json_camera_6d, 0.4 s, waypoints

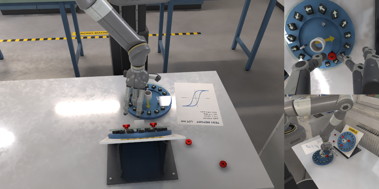R -20 16 1154, -1 73 69, -25 66 -70, 31, tips 0 -28 175, 30 102 174, 0 26 178, -30 102 173. Base. Camera 1600, 1 -73 -69
{"arm": {"position": [-0.020, 0.016, 1.154], "rotation": [0.967, 0.179, -0.179, -0.253, 0.665, -0.703], "gripper": 0.031, "thumb": [0.000, -0.028, 0.175], "index": [0.030, 0.102, 0.174], "middle": [0.000, 0.026, 0.178], "ring": [-0.030, 0.102, 0.173]}, "base": [0.000, 0.000, 0.000]}

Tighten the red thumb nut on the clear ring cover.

{"arm": {"position": [-0.020, 0.017, 1.154], "rotation": [0.901, -0.293, 0.319, 0.434, 0.621, -0.653], "gripper": 0.033, "thumb": [0.000, -0.030, 0.176], "index": [0.030, 0.121, 0.160], "middle": [0.000, 0.027, 0.178], "ring": [-0.030, 0.124, 0.158]}, "base": [0.000, 0.000, 0.000]}
